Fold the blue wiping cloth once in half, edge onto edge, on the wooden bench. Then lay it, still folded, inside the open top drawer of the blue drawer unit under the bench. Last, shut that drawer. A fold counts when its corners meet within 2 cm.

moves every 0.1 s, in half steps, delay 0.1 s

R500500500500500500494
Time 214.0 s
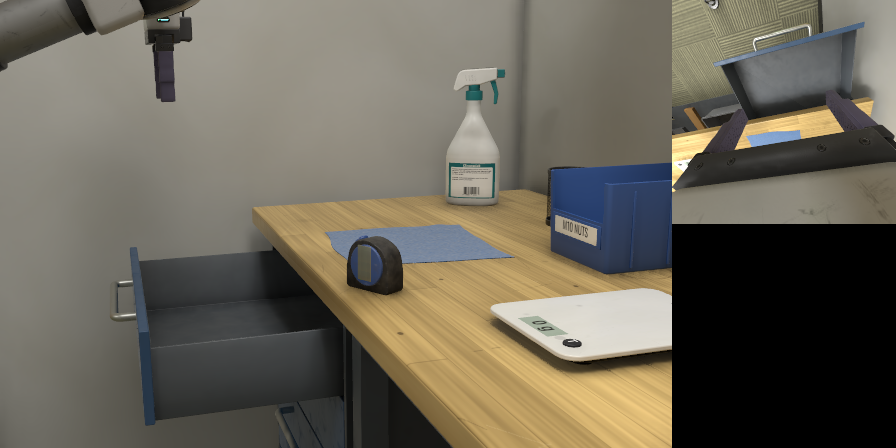C512 R432513556500600500473500596110e451474469

R515508493
R539522483500502500482
R570538469
R594552459500504500477
R609560452503506501500
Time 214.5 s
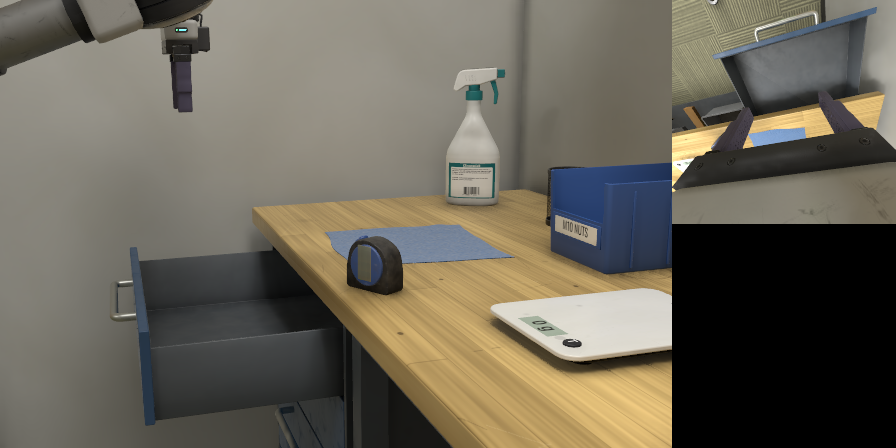C512 R441518552499600500474500597085e453476465

R616564448503506501488
R617564447502504499500
R619566446500504500487
R617566447502506499500
R617566447502506499493
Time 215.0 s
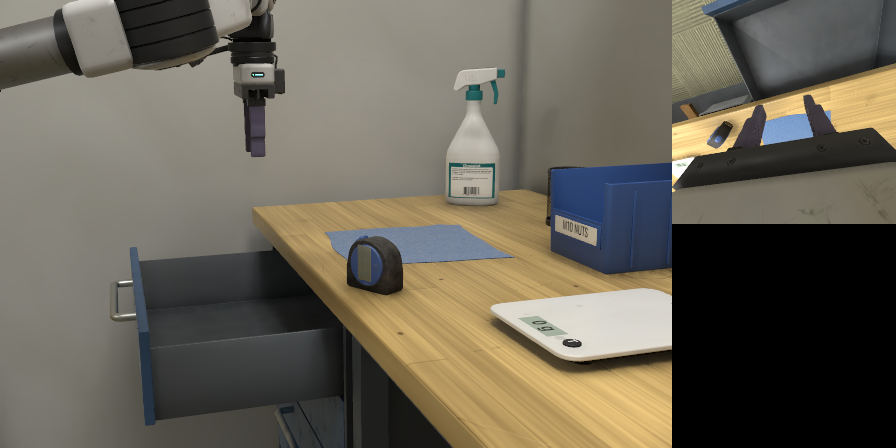C512 R470534539499600502478498598053e456488451

R616566448
R612564450500502500500
R605562454
R599560458501502497500
R581552464501502497500
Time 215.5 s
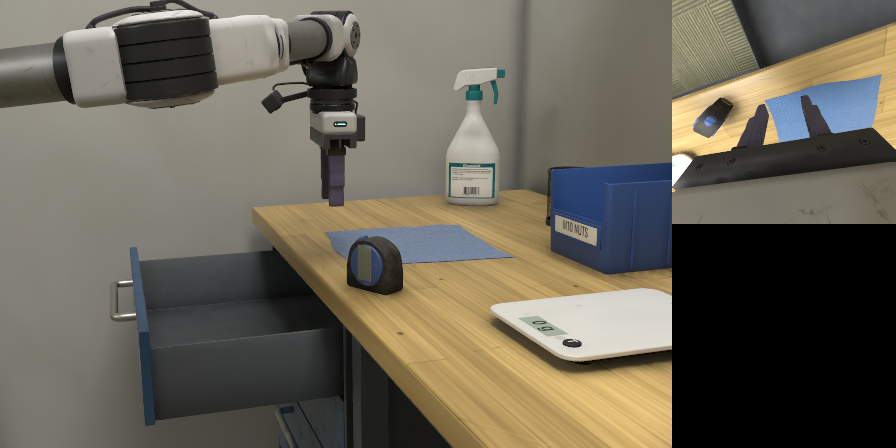C512 R498551526498600503481497598046e456497445

R563538473
R538522486
R516510495
R503502501
hold
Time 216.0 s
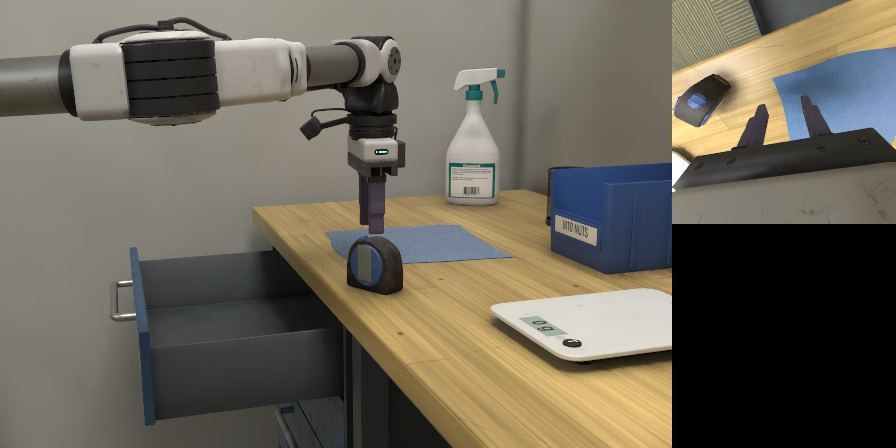C512 R510558522499600503481497598046e457502447

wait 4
R501498502
hold
hold
hold
R496520500
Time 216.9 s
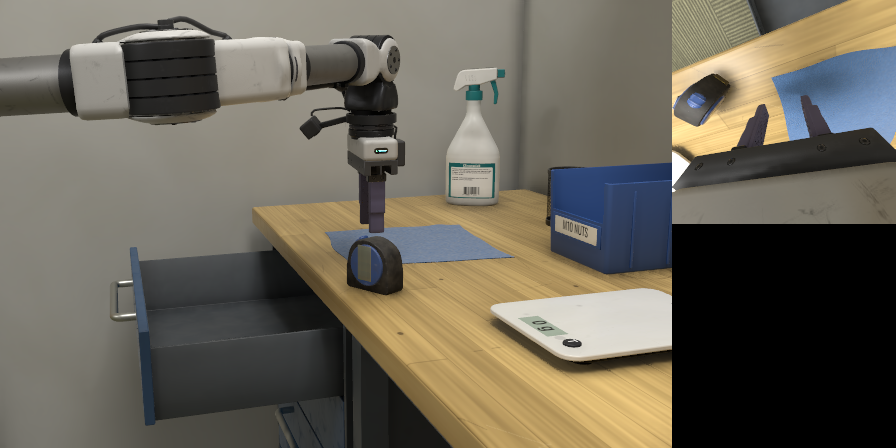C512 R510558522500600503482497598046e457502447

R492538502
R492546502
R497538502
R498532501
R498526501
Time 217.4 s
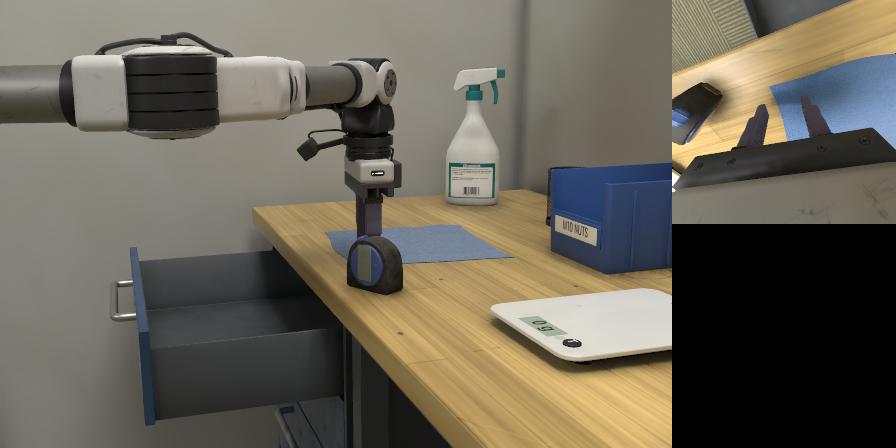C512 R509566522500600503481497598046e457506446

R498524501
R498520501
R500512500
hold
hold
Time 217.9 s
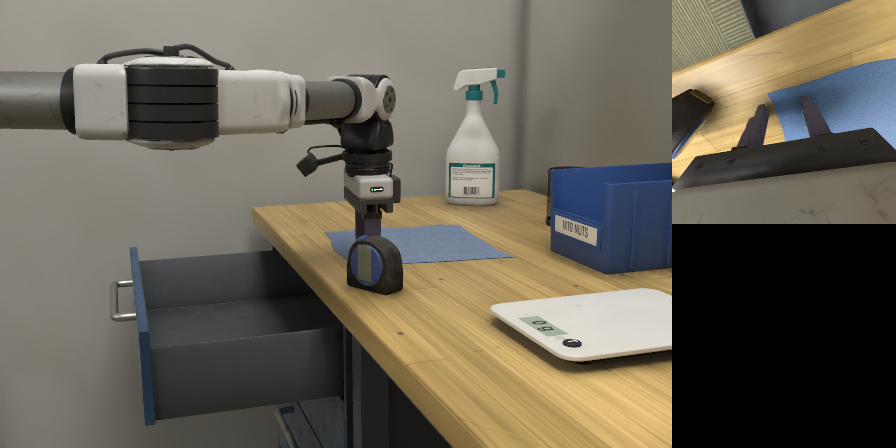C512 R508571522500600503481497598046e457508446

hold
hold
R500504500
R500506500
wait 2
R498504501500500500492
R499504503500502500484
hold
R498504504498500501476
R499504506
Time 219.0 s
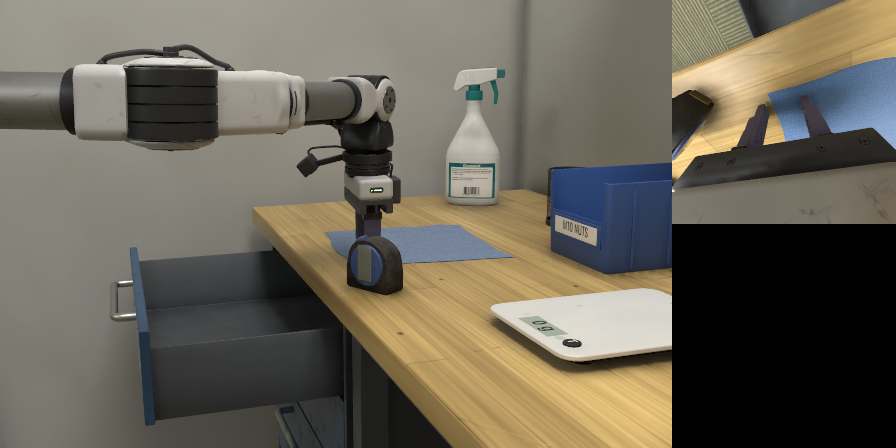C512 R508571523500600503482497598043e457508446

R499504503500500500479
R501504502500500500500
R500504500500500500493
R499504503
R499506503498500501495
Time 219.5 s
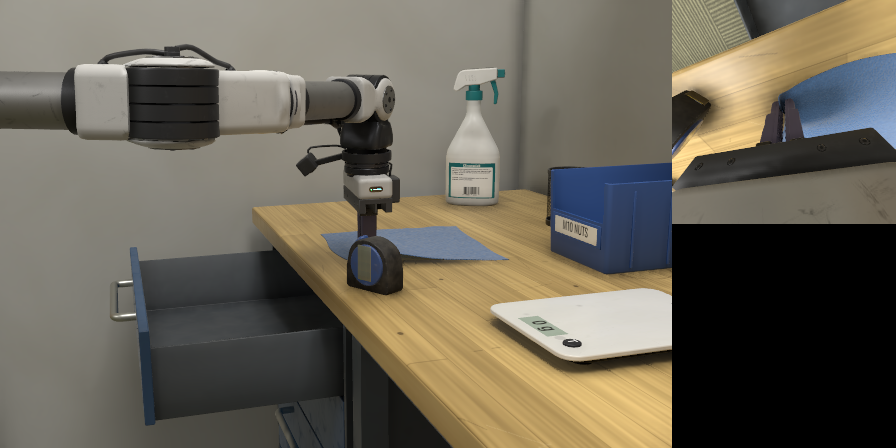C512 R508571524500600503482497598006e457508447

hold
R499506503
hold
R499504503
R499498503
R499492503
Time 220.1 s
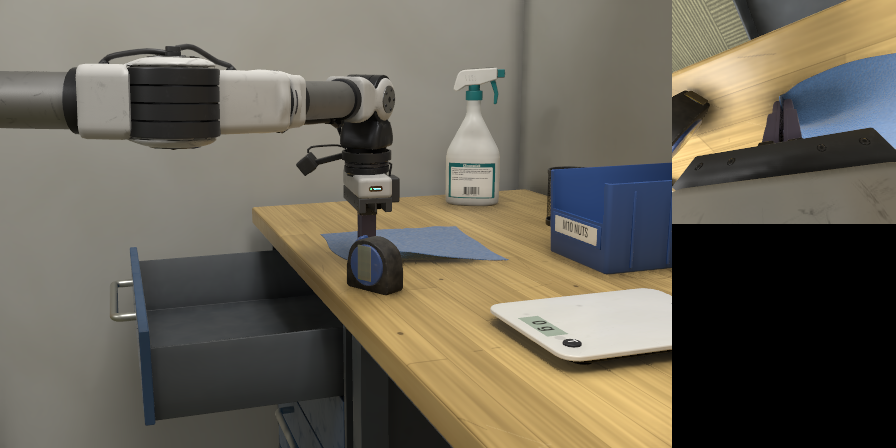C512 R508571524499600503482497598002e457508448

R499484503
R500478504
R500480504
R499488503
hold
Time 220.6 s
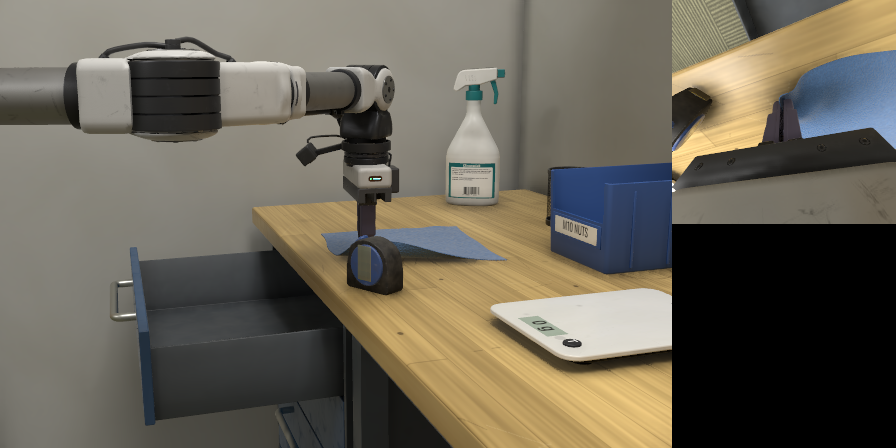C512 R508567525499600503482497598002e457506449

R500498500
hold
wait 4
R499502498
hold
hold
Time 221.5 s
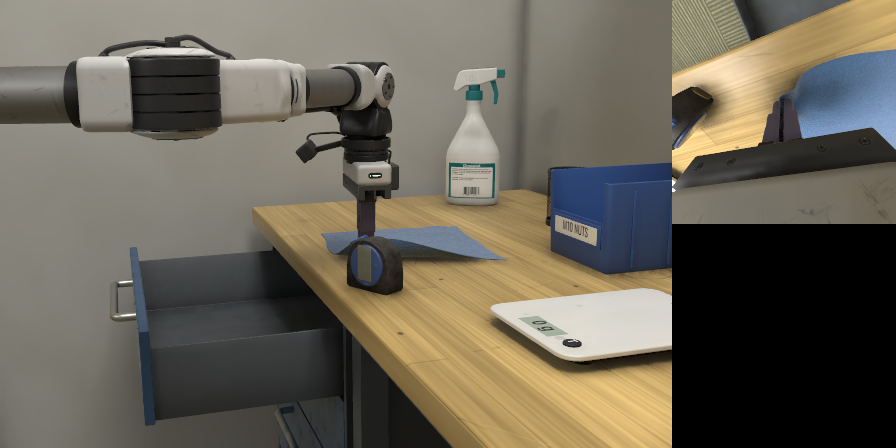C512 R508567525499600503482497598002e457506449

hold
R513482513499494498500
R527462528496488498500
R534452545494480499500
R537456552496476498500
R535464561499470498500
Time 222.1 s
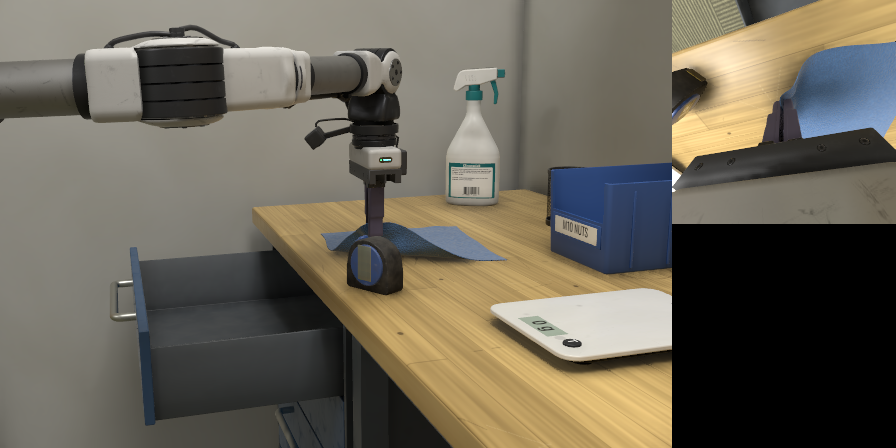C512 R512561530499600501475499597002e458503457

R531470566502466496500
R520478567506464494500
R509486565509464492500
R498492562510464494500
R487498559512464493500
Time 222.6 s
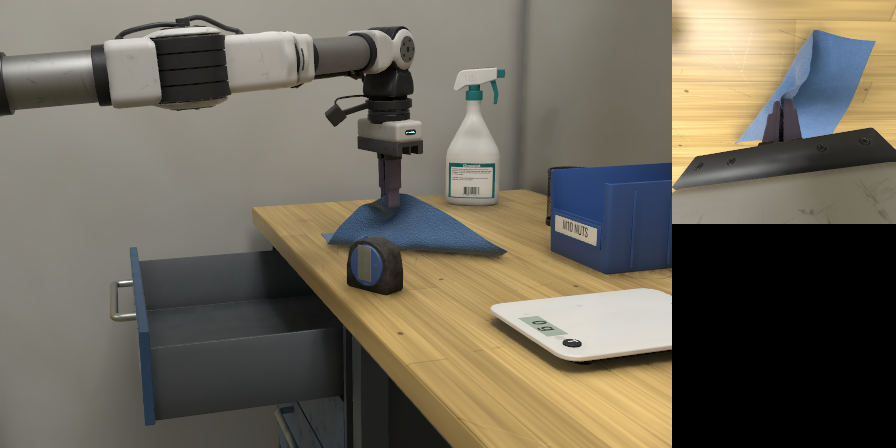C512 R518554546502600504448498585002e456500477

R475504558512464493500
R465510554512464493500
R453514553510466494500
R446516550509470495500
R444516539507478496500
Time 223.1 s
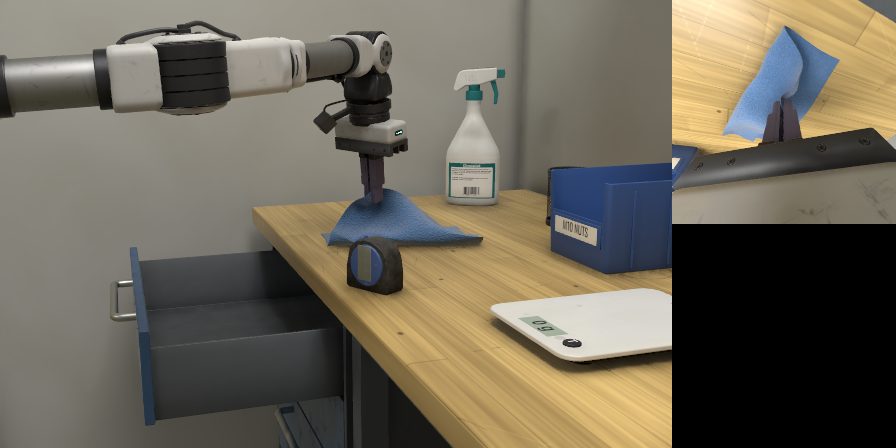C512 R511555560505599514424495565002e456502478

R451516528505486497500
R469512514
R490504506501498502500
hold
R500500500
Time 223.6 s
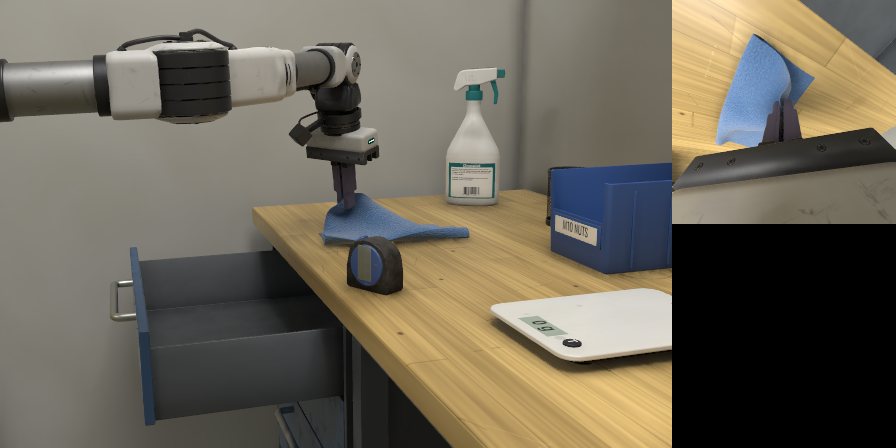C512 R502558566506598518417494556002e456504475

hold
hold
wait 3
R499508503494518501500
R497516507489536505500
R494520509485546507500
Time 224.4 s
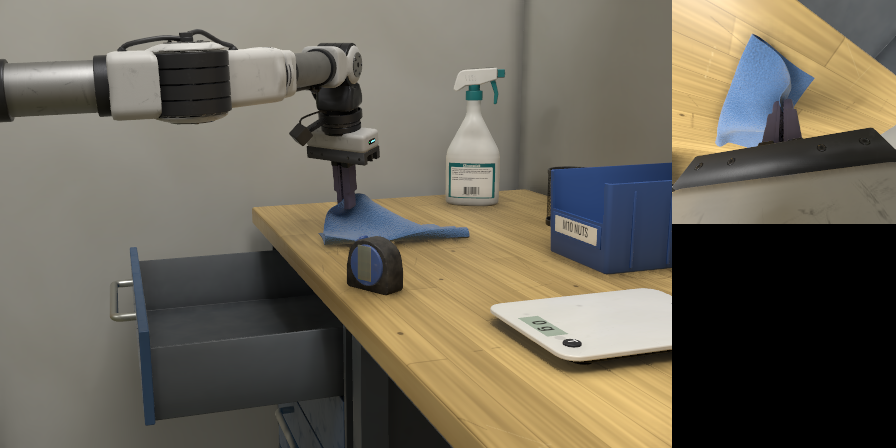C512 R502559566505598517420494559002e456504476

R494520509484546505500
R494520509484548505500
R490520511483548503500
R487522513483548503500
R485522514483546499500
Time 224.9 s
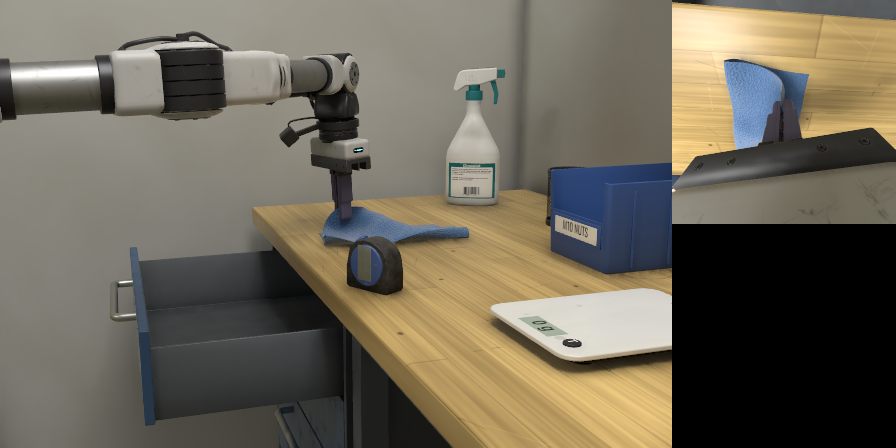C512 R500564569504600502450501587002e453504489

R483522515483544499500
R481520514483540499500
R486514511488526500500
hold
hold
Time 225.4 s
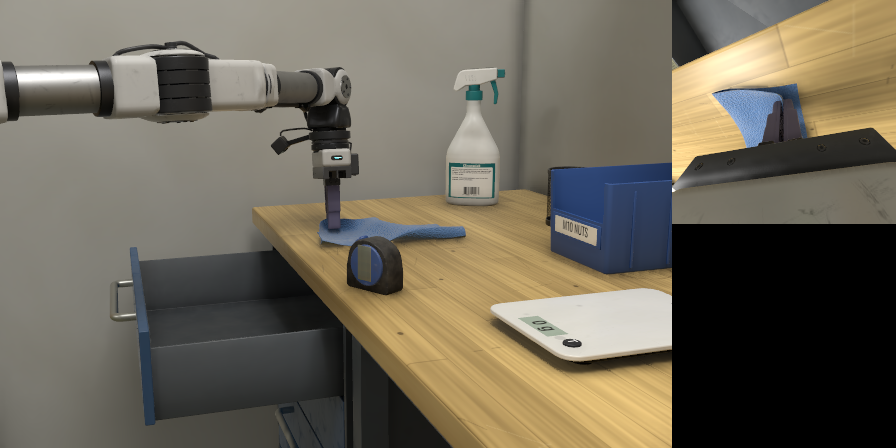C512 R496569572502599486483514598002e446506504

hold
hold
R498504501488502491500
R494508501476502484500
R482506504474500485500
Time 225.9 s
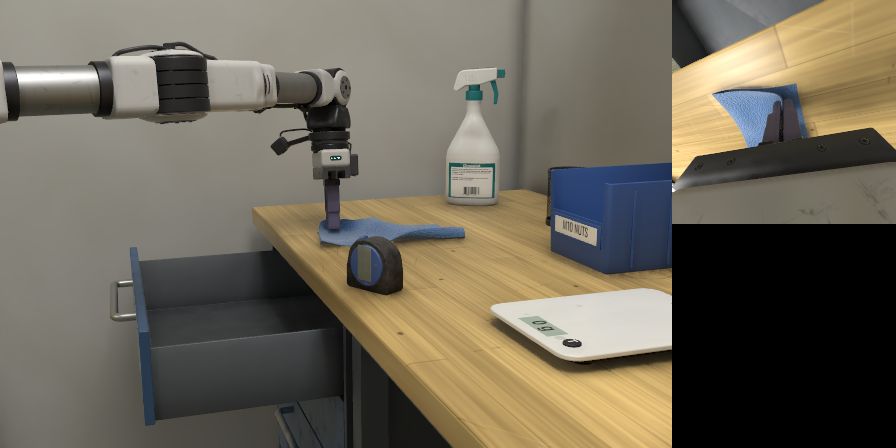C512 R496569572504599484484517597002e445506505

R472504501480500494500
R463502497487500501500
R456502497491500505500
R456502497494500506500
R458502497495500508500
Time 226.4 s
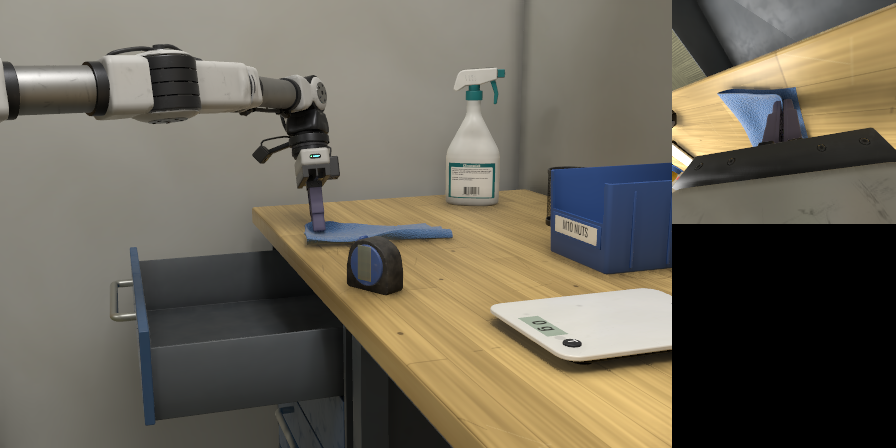C512 R489570572509594468485533593002e442506511

R473502498
hold
hold
hold
R500498500
R500494500498500501522
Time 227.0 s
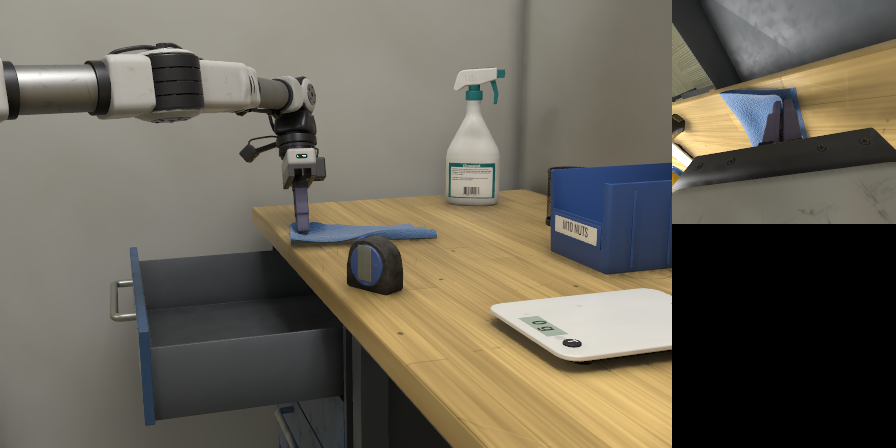C512 R483570572506594467484534593002e443506509

R500492500
R501492502
R500492500
R500494500
R500494500
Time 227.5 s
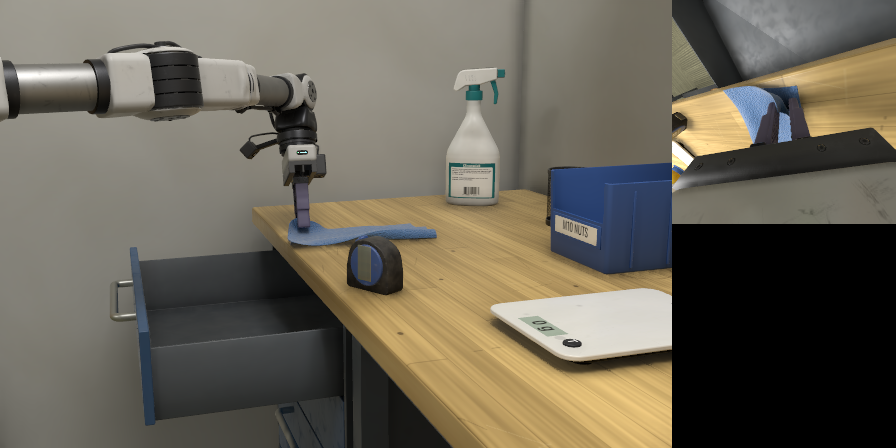C512 R483568572506594466484534592023e442505510

R500490504
R499474510
R503456512502498499500
R523450519507494493500
R547456523516488488505
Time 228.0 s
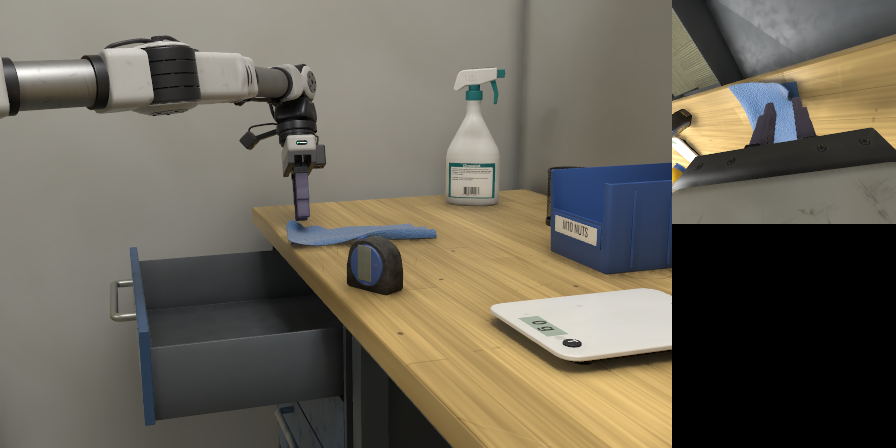C512 R483563573506594466484534593024e441503511

R578478527523480481500
R601496527528476476508
R612508530531474474500
R613510531533472473504
R610510531534472472500
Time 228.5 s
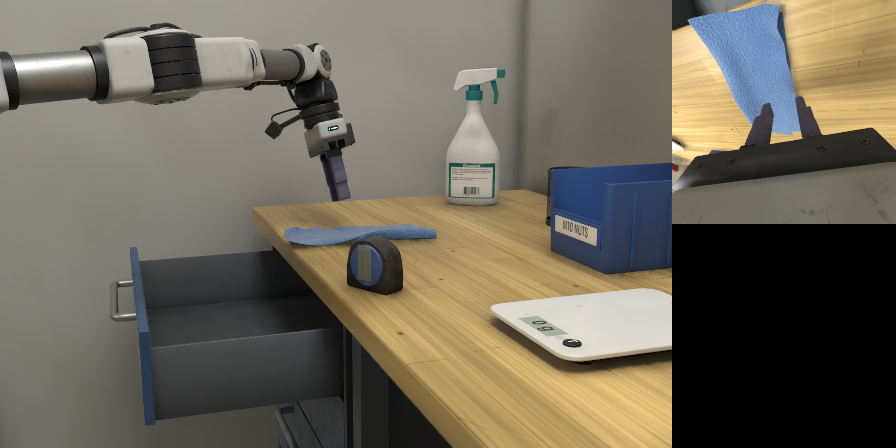C512 R502558580525596487473519594032e442500509

R605508529533472473500
R587506524527478479500
R564504520520484483500
R535502511513490490500
hold
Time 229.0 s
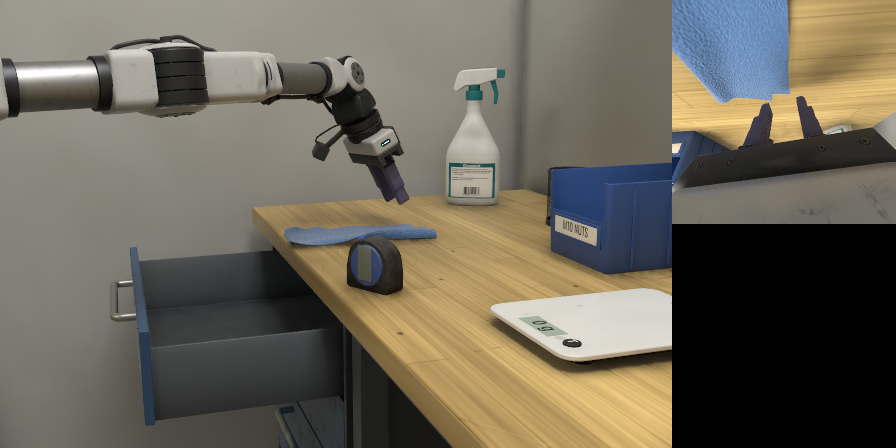C512 R525560587542589517456504590035e445504505

hold
hold
hold
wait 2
R499500503
hold
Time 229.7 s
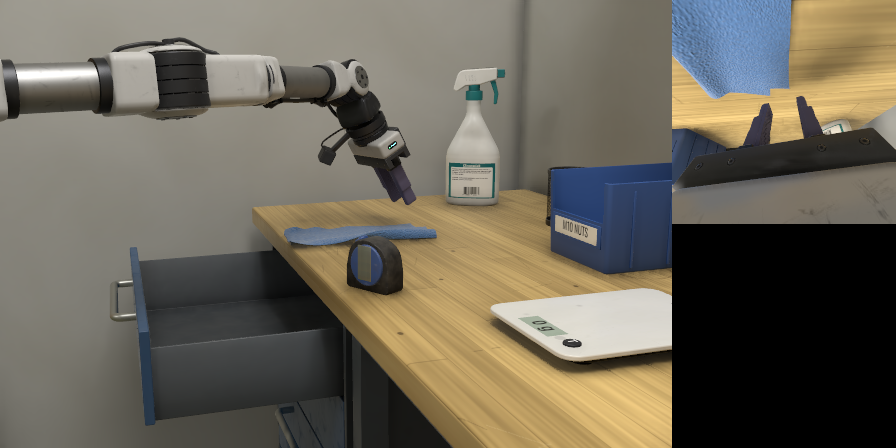C512 R527560587544588520454503589035e446505504

hold
R500500500
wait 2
R498520501
R498540504
R498546504
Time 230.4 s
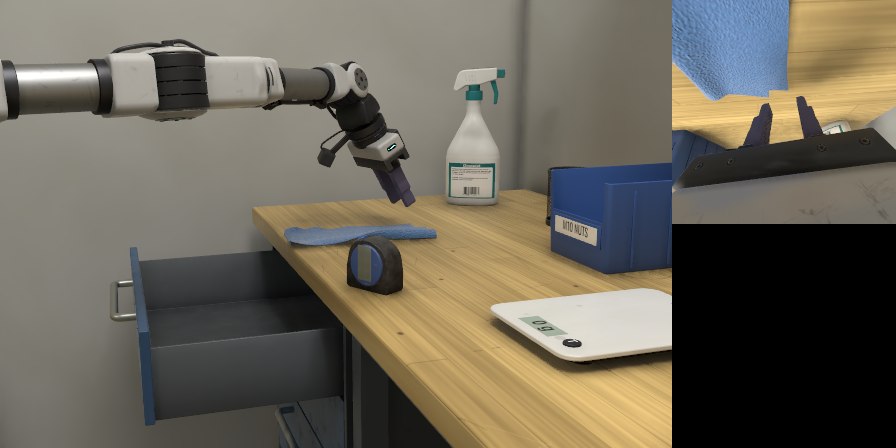C512 R527562587544588520454502589035e445505505

R499534503
R500528500
R498524501
R500518500
hold
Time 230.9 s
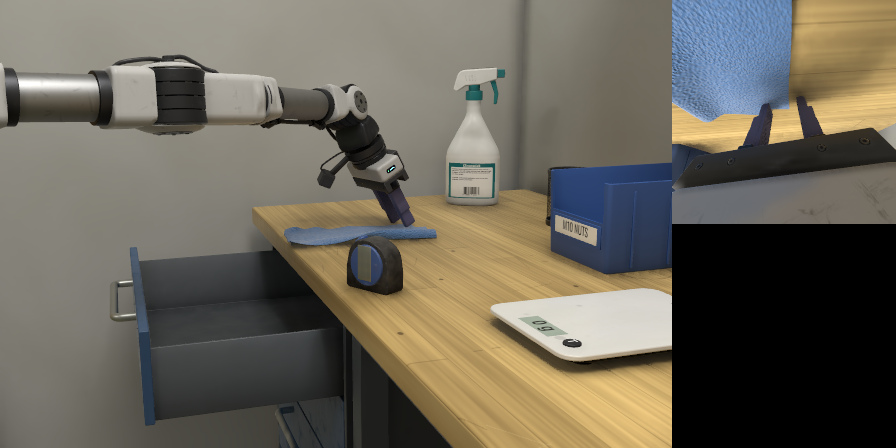C512 R527570588544588520454503589035e444510506

hold
R500506500498500501495
R501506497500500500487
R501506497501500502500
R502504496501500502479
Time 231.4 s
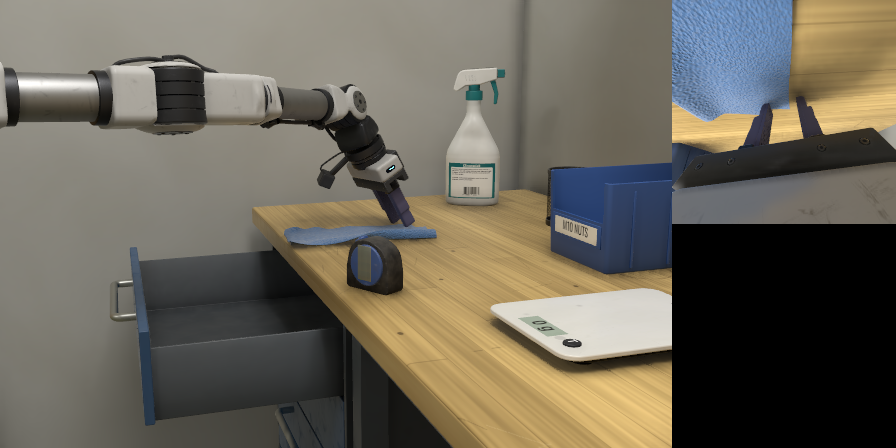C512 R527570587544587519455503589027e444510506

R500506500
R499506498500500500494
R501506497
R501506497501500502495
R502506496
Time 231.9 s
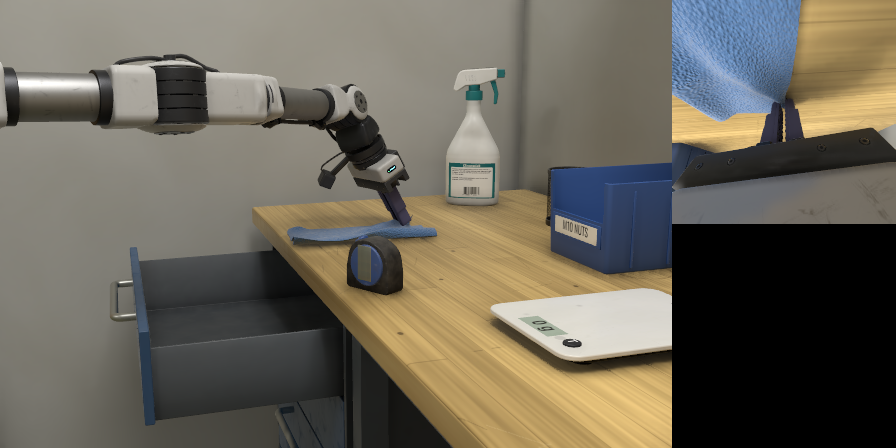C512 R527570587544587520454503589002e445510505

hold
R502506496498500501500
hold
R501496494
R503486493
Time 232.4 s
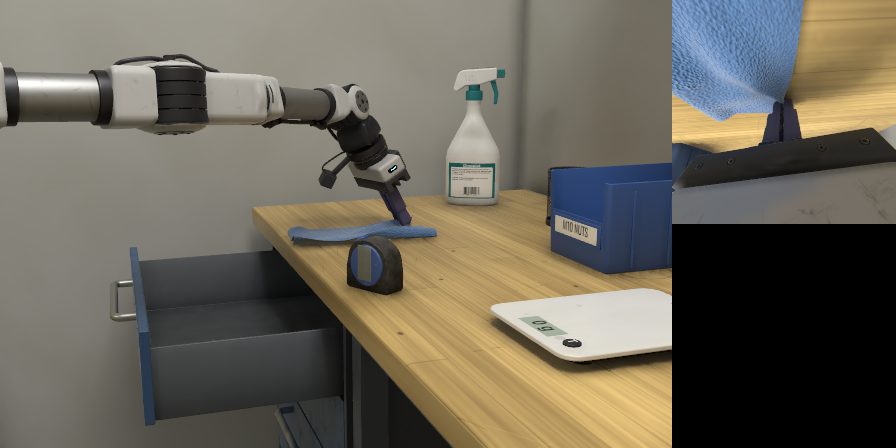C512 R527570587544588520454503589002e445510505

R505474492
R503468493
R503472493
R501482494
R501492497
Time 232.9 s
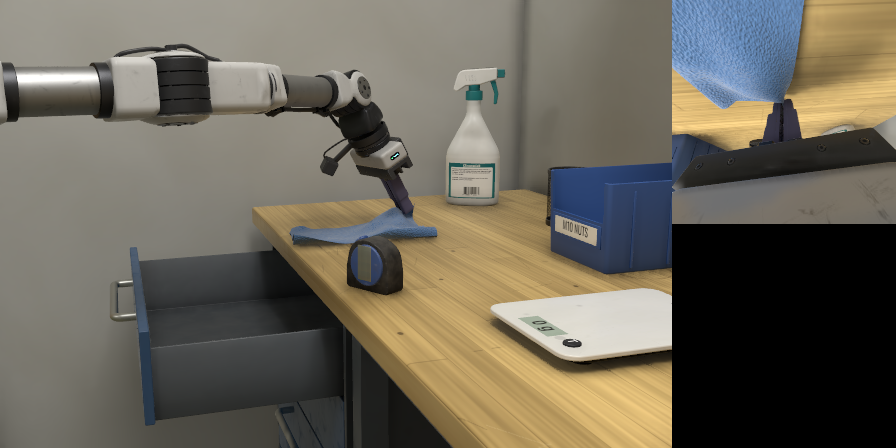C512 R528564585544588520454503589002e446507503

R502496499
hold
R500500500
hold
hold
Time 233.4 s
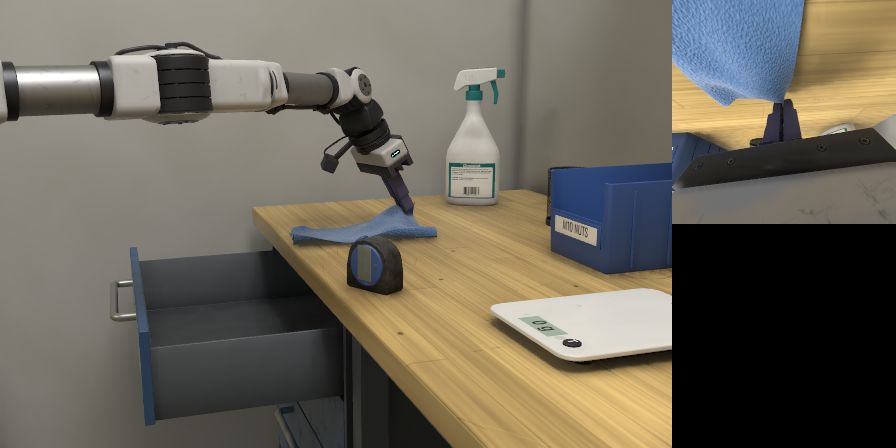C512 R528563585544588520454503589002e447506502

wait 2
R506492487
R511486472
R516482462
R516482464
R515484467
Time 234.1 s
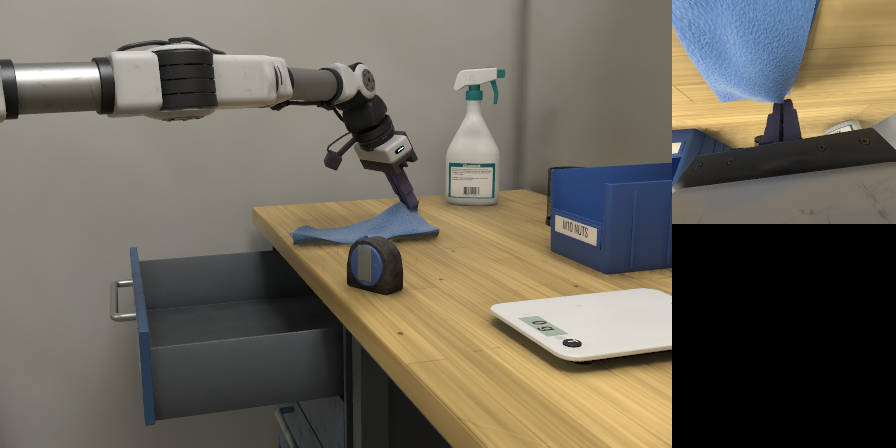C512 R530561580544588519454503589002e449504497

R512484469
R508490479
hold
hold
hold
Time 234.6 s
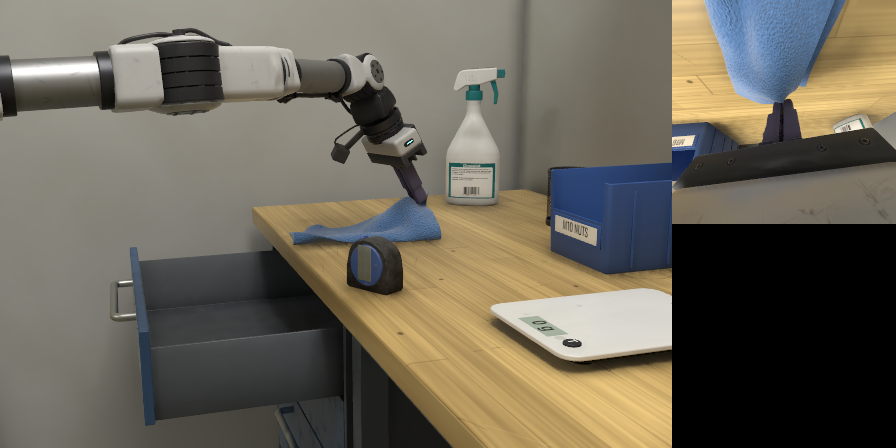C512 R533558574544588520454503589002e452502491

hold
R497508507
R494518513
R493524519
R492524517
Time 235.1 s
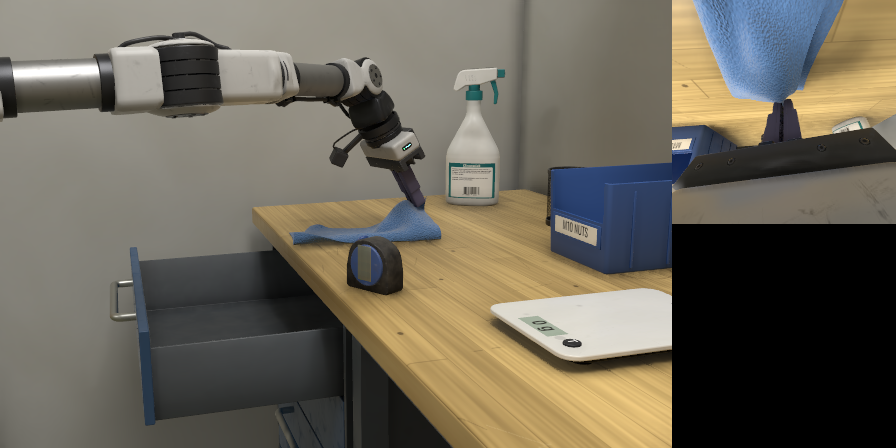C512 R532560576543588519454503589002e451503492

R492524517
R492522514
R496514509
hold
hold
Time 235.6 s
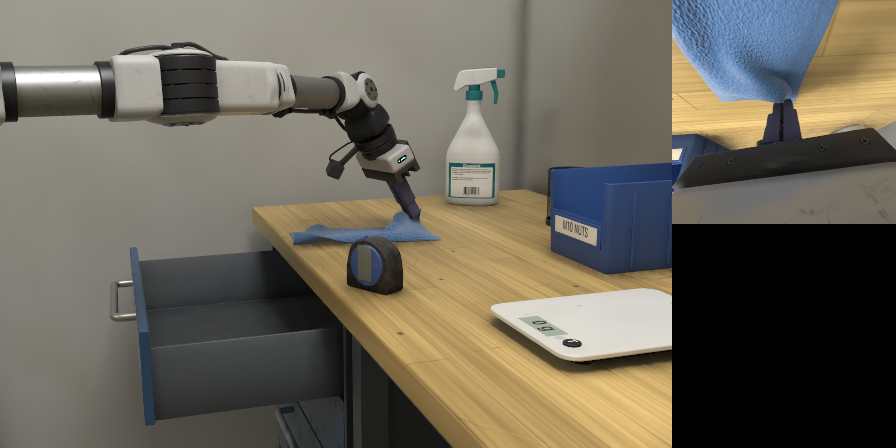C512 R530565579544588519454503589002e450506496

hold
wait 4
R510504505496500490500
R519508512493502481500
R524512516491502475500
R523512514491502475500
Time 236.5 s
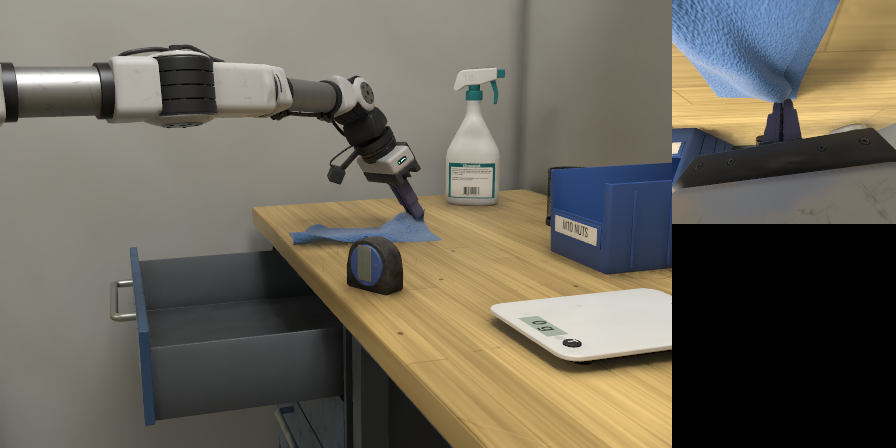C512 R533566581551585517456509589002e449507499

R524512513491502475500
R520512514493502476500
R512508509495502484500
hold
R502498499
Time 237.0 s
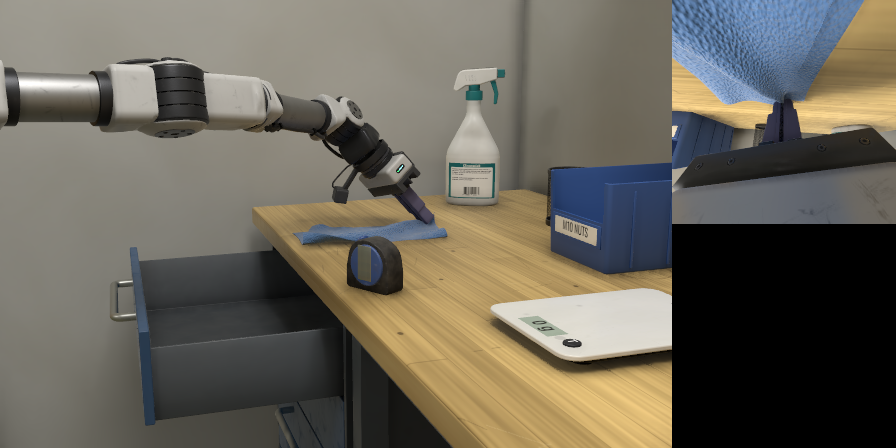C512 R537568583565575511460522589002e444510506

hold
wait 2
R500498500500500500522
hold
R500496500
R500496500
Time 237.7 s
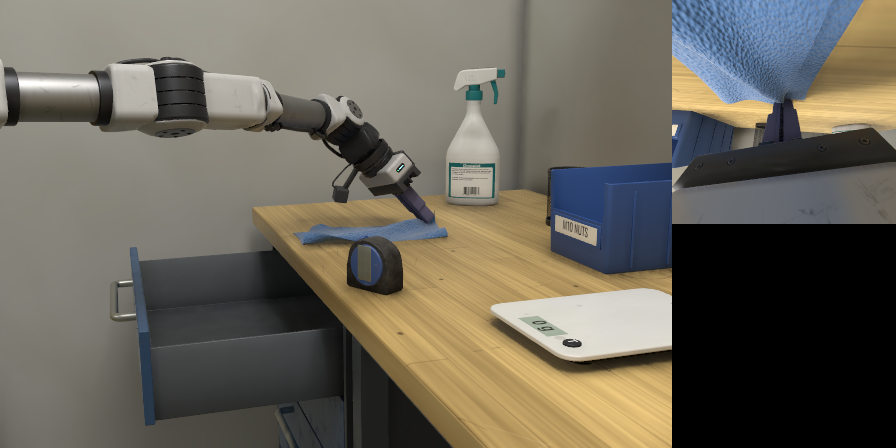C512 R537568583565575511460521589002e444510506

R500492500
R498488501
R491470501
R477454500499502503503
R457448496498508513500
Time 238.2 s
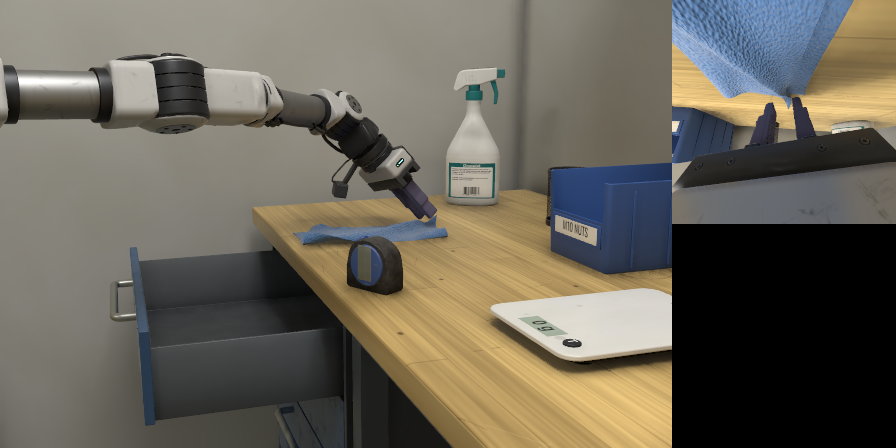C512 R537565584565575511460521589024e445508505

R438456494498514523505
R419474491498522534500
R408492488498526543505
R401502488499530548500
R400504486497530549505
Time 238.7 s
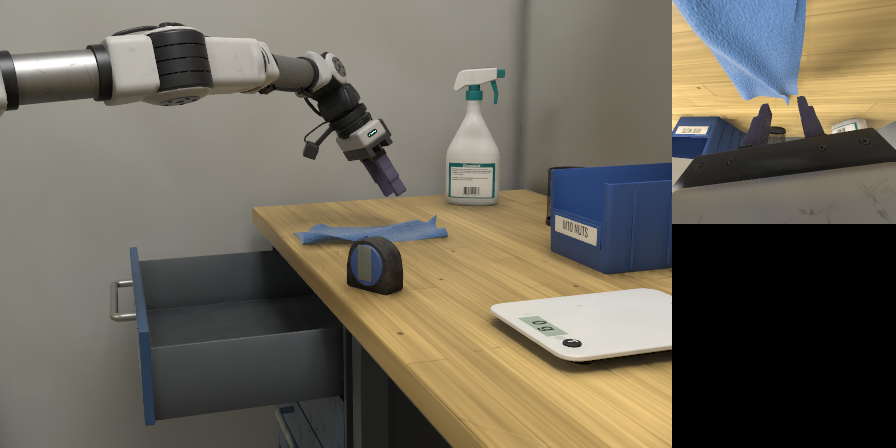C512 R521556582549587502468515594037e446499502

R401502488494530548500
R402502490496530547504
R410502492497526544500
R426502491497522537500
R456500494498514523500
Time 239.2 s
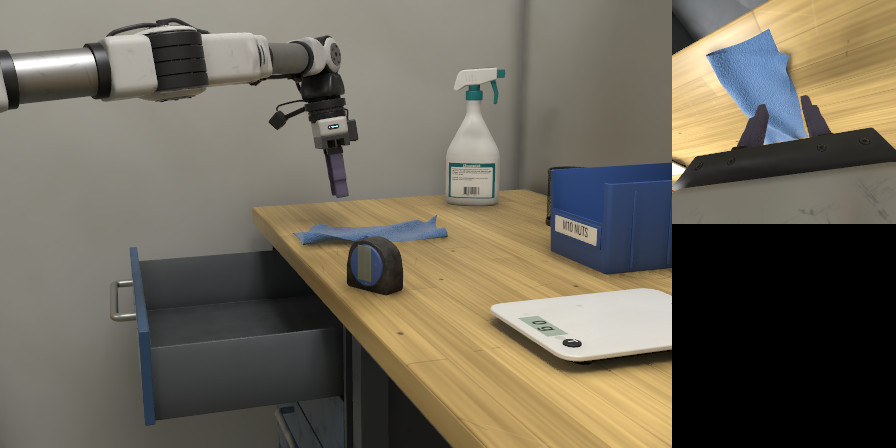C512 R497556579511599492488509599046e445499505

R482500497
R497500499
hold
hold
R498522501504500500500
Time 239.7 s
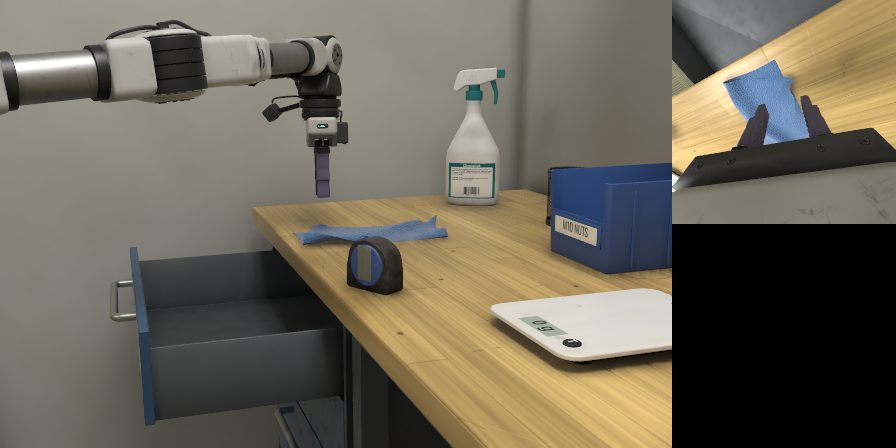C512 R492556578501600491493509599046e444500506

R497540502507500500500e516528476
R497548502507500500500
R498542504506500501500
R498534501
R500526500503500501500
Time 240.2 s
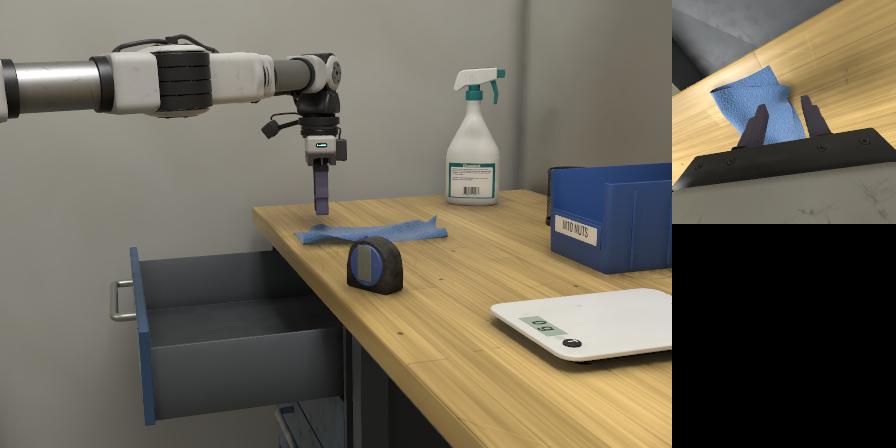C512 R491564579500600495493505600046e447505502

R498524501
R500522500502500499490
R499514498500500500500
R501504497500500500480
R501500497
